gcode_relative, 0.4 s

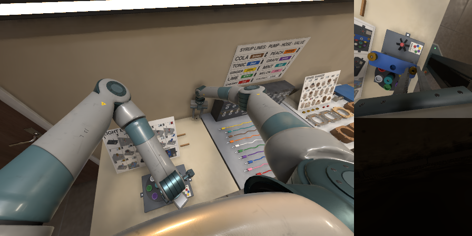R 712 -370 52, 0 0 -100, -34 -94 0, 48. L 213 -31 135, 0 0 -100, -89 -46 0, 25. Base. Camera 131 -26 810, 62 -18 -76, -28 -96 0

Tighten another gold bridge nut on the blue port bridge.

T2 G91 G1 X0.2 Y-0.6 Z-0.2 A-0.1 B-0.2 C-42.0 S15.4
